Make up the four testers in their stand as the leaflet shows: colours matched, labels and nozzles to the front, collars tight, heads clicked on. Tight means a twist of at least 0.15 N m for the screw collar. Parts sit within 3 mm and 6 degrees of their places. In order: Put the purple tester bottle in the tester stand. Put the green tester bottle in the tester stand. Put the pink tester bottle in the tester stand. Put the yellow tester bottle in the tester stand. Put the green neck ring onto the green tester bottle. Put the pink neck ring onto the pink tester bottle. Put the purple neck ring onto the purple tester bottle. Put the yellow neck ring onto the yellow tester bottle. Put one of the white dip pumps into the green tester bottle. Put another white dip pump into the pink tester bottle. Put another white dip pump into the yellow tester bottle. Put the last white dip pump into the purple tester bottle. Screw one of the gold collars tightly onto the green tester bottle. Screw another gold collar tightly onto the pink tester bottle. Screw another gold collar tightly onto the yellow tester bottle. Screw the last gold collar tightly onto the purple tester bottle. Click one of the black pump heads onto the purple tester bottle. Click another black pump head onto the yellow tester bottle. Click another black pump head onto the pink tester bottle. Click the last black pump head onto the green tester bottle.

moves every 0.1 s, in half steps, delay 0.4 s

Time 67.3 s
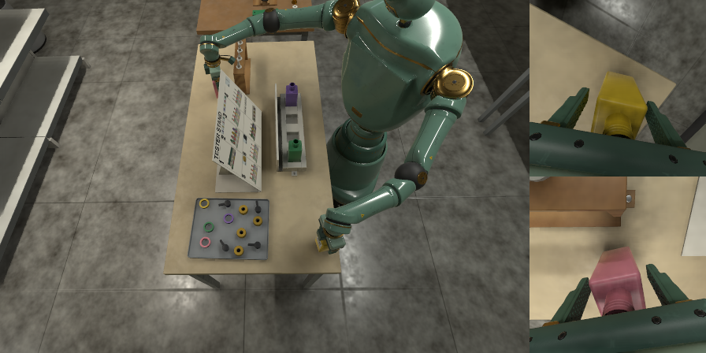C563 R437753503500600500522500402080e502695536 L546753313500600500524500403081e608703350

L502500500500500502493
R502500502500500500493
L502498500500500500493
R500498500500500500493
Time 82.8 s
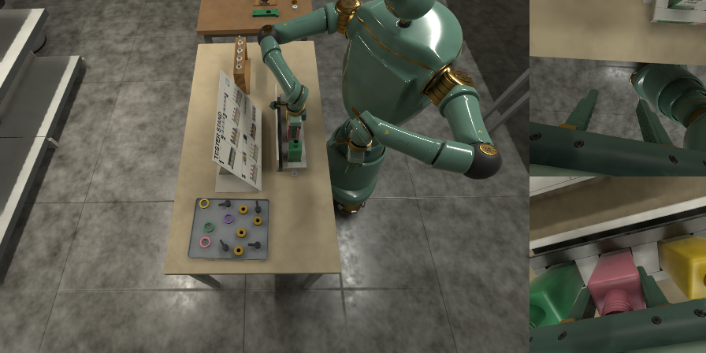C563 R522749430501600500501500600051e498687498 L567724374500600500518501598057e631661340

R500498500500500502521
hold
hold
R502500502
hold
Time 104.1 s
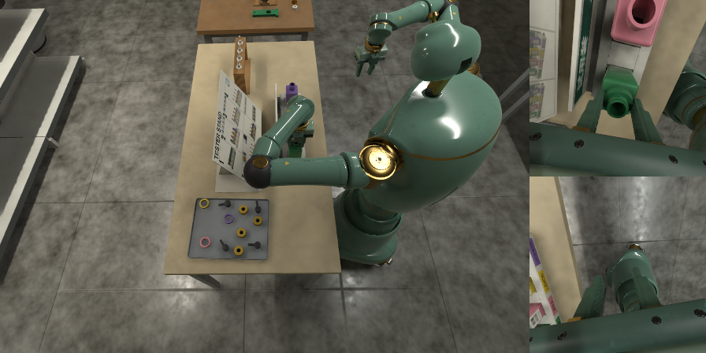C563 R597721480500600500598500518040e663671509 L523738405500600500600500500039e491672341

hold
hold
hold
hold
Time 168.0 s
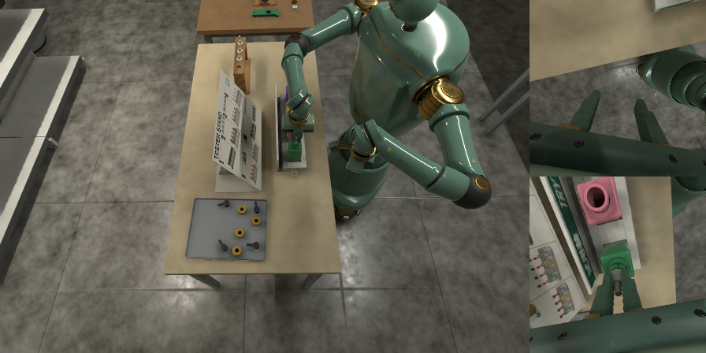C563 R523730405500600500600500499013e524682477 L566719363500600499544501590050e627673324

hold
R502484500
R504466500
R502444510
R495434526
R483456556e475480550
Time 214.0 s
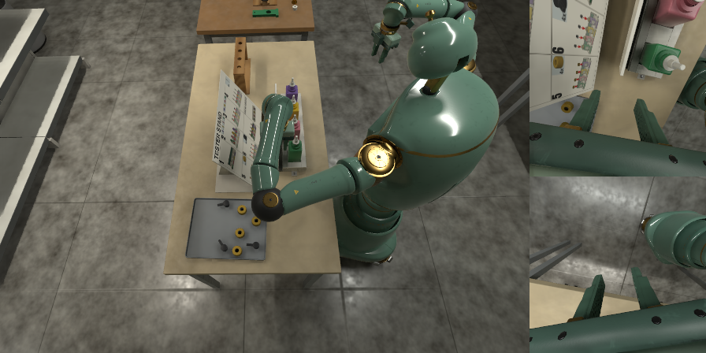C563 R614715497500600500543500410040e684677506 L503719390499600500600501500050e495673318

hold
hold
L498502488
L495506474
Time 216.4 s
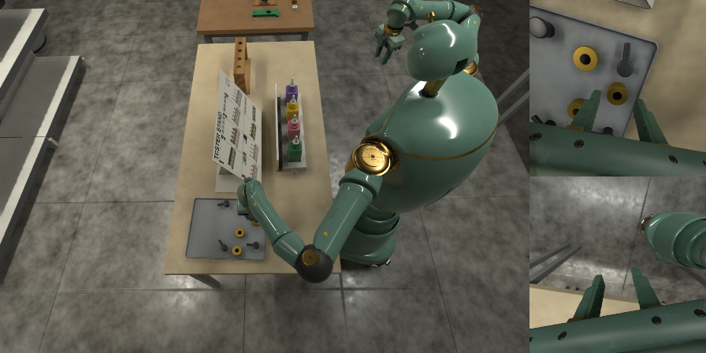C563 R616715495500600500540500408040e686677502 L483757337500600500600500499048e523680281

L502516498
L502510498
L502504500
hold
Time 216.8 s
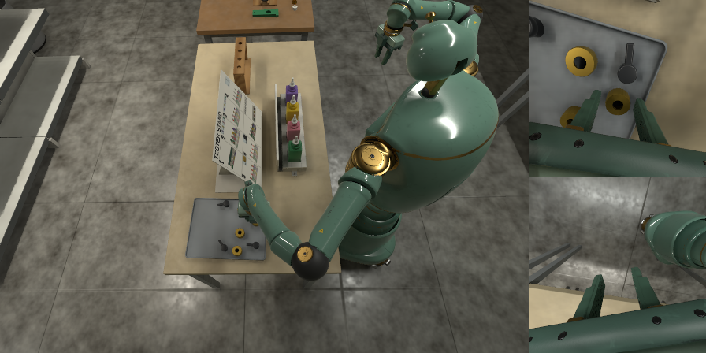C563 R616715495500600500540500408040e686677502 L483764337499600500600501499048e521681283

hold
L500500500500500500495
hold
hold
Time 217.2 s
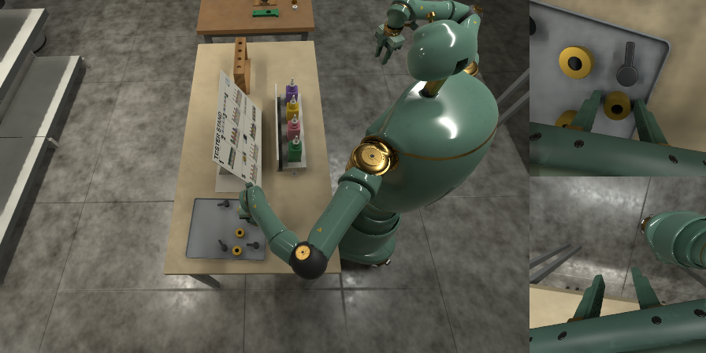C563 R616715495500600500540500408040e686677502 L483767337499600500600501499048e521681283

L500498500500500500495
hold
L500498500500500500495
hold
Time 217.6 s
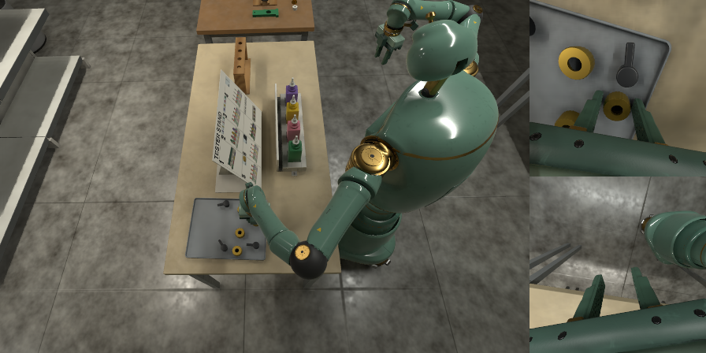C563 R616715495500600500540500408040e686677502 L483767337499600500600501499043e520681283

L500500500500500500495
hold
hold
hold
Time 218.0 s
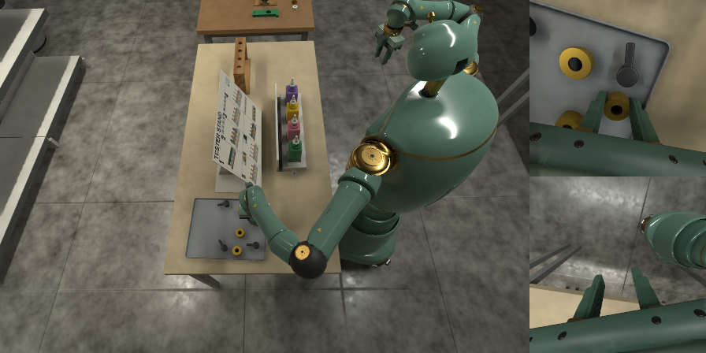C563 R616715495500600500540500408040e686677502 L483766337499600500600501499034e520681283

hold
L500498500500500500514
L500498500500500500508
L502500498
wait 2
L500498498
L500498496
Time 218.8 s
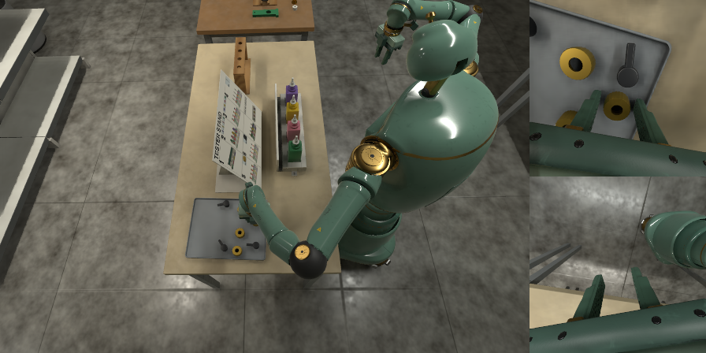C563 R616715495500600500540500408040e686677502 L483766337499600500600501499043e520681283

L500498494
L500498494
L500498496
hold
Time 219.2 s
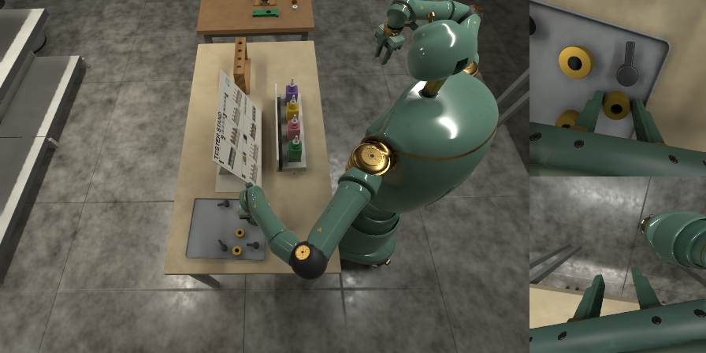C563 R616715495500600500540500408040e686677502 L483766337499600500600501499042e521680283

hold
L502498500500500500495
hold
L500500498
L500500498500500500495e502508498
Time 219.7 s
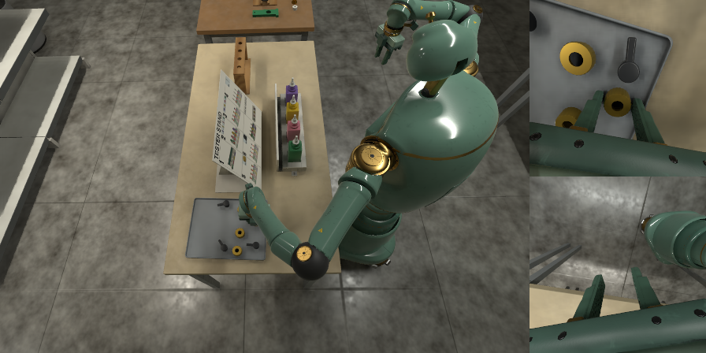C563 R616715495500600500540500408040e686677502 L483766336499600500600501499042e521680283

hold
L500498500500500500495
hold
hold
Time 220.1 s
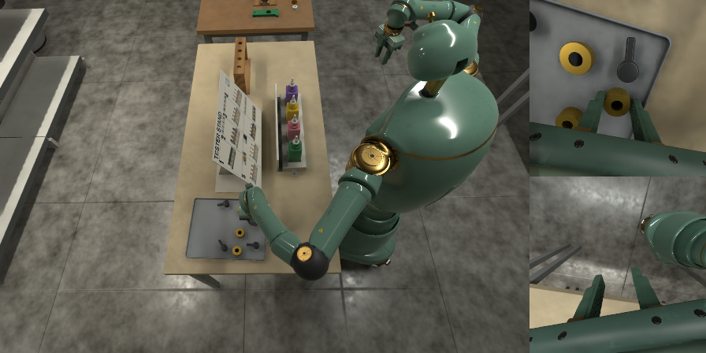C563 R616715495500600500540500408040e686677502 L483766336499600500600501499037e521680282

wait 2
L500486500
L498468502
L502444504500496500500
L506422506500492500500
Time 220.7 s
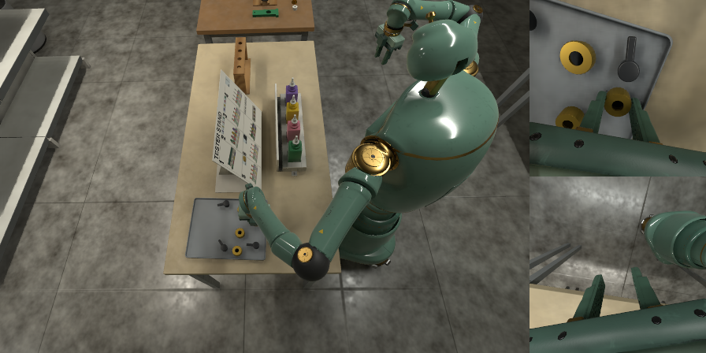C563 R616715495500600500540500408040e686677502 L483766336500600500600500499034e522681282

L516410514500486500500e516494490
L526406525500478500500
L527412537500470498500
L525424545500466498500
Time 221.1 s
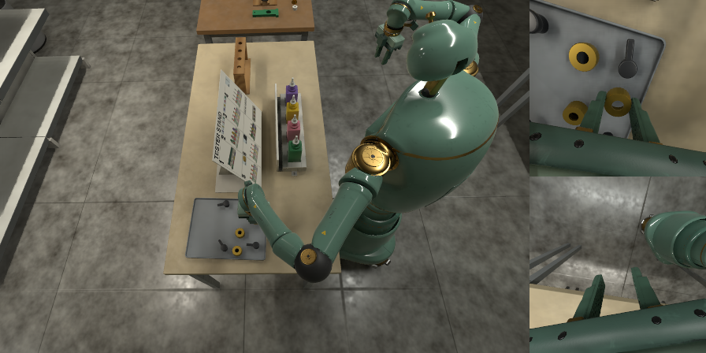C563 R616715495500600500540500408040e686677502 L483759336499600500600501500034e524681281

L523438550500466498500
L519452552500466498500
L519462554500464498500
L519470554500464500500
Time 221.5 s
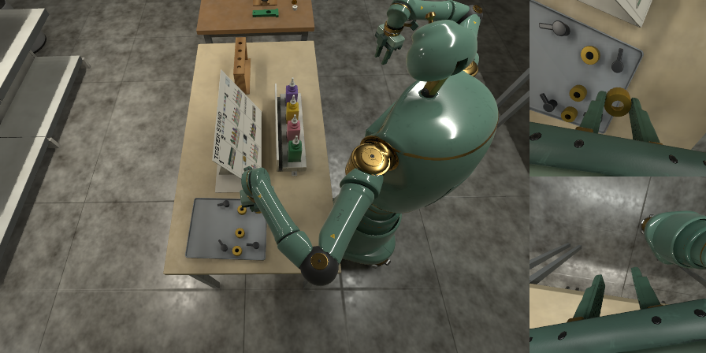C563 R616715495500600500540500408040e686677502 L487739341499600500599501516034e526678280

L517474556500464500500
L515476558500464498500
L513478558500464500500
L513480556500464500500
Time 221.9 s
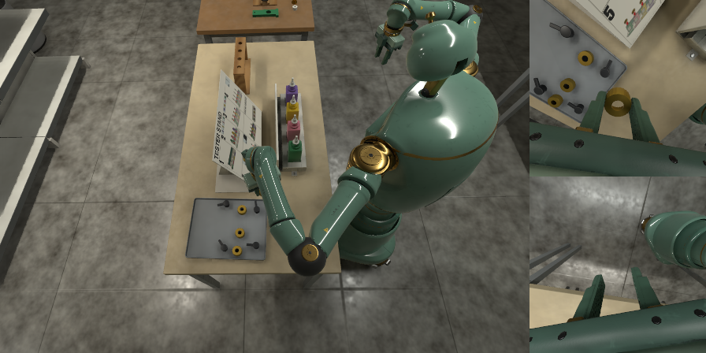C563 R616715495500600500540500408040e686677502 L492728353499600500591501542034e518676285

L517480556502464500500
L521480556502464500500
L525482555500464500500e463494555
L527482555500464500500
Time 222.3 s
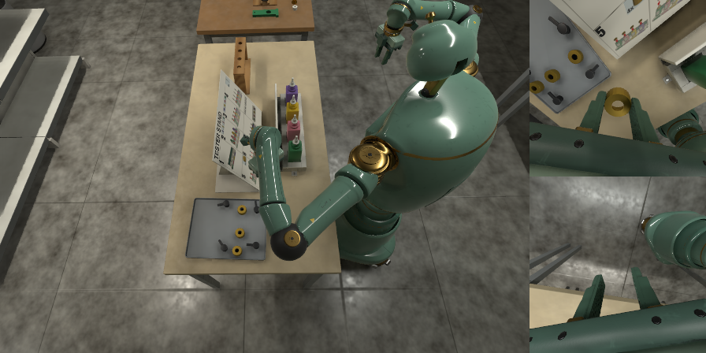C563 R616715495500600500540500408040e686677502 L495722365499600499576501565034e507676295

L529482555502464500500
L535486555502464498500
L539490555500466500500
L545496551500466500500
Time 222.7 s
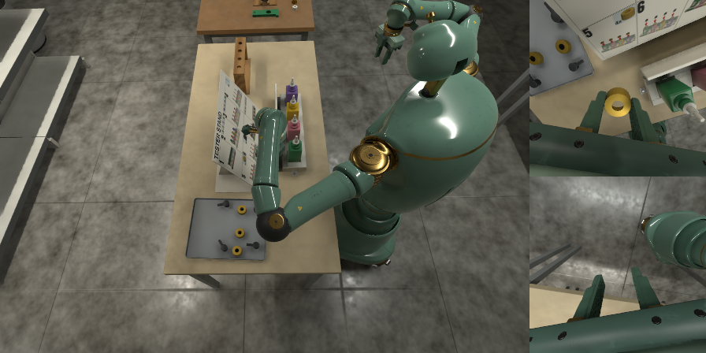C563 R616715495500600500540500408040e686677502 L499718378499600499555501583034e498677307

L551496549502464500500
L553496547502464500500
L553500547502464498500
L549502545502466498500
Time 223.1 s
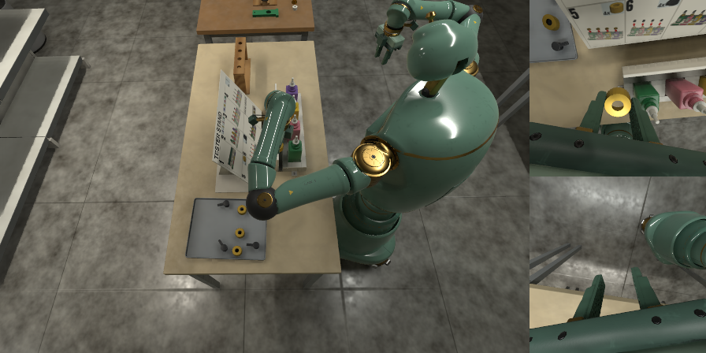C563 R616715495500600500540500408040e686677502 L506715390499600499531501595034e492674321

L533508531500476500500e497478542
L518514514500488500500
L508516504
L502516500
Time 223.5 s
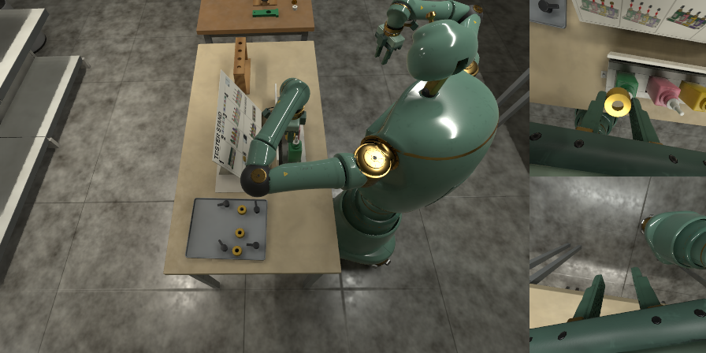C563 R616715495500600500540500408040e686677502 L518715401500600499504501600034e489670336

L500512498
L500506498
hold
hold
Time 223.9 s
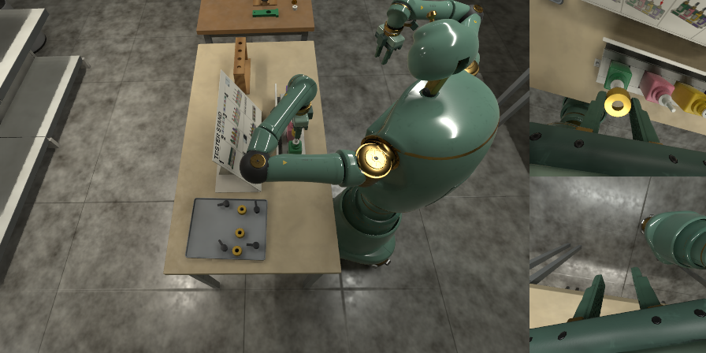C563 R616715495500600500540500408040e686677502 L523718406500600499492501600034e488668342

hold
L502502498
L502504498
L500508498502500500500
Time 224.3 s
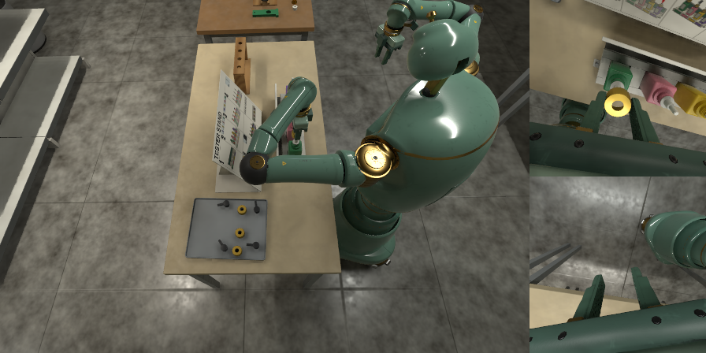C563 R616715495500600500540500408040e686677502 L523720406500600499492501600034e488669342

L500514498
L500518500
L500520500
L500520500
L502520498
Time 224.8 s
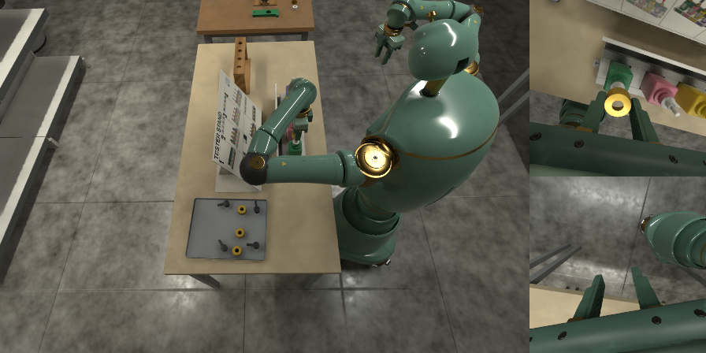C563 R616715495500600500540500408040e686677502 L523721405500600500493500600034e488670342

L502520498
L500518498
L500514498
L500510498
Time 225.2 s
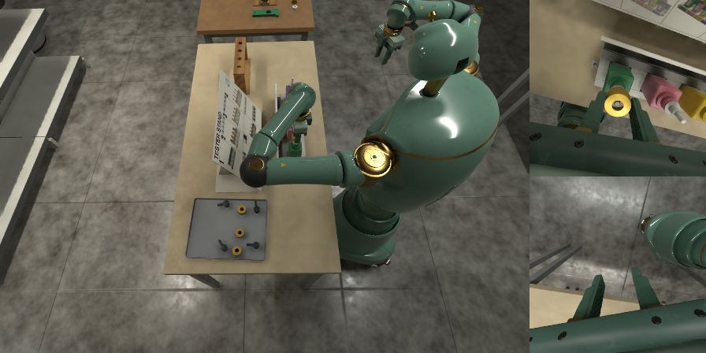C563 R616715495500600500540500408040e686677502 L523725405500600500493500600034e488673342

hold
L502500500
hold
hold
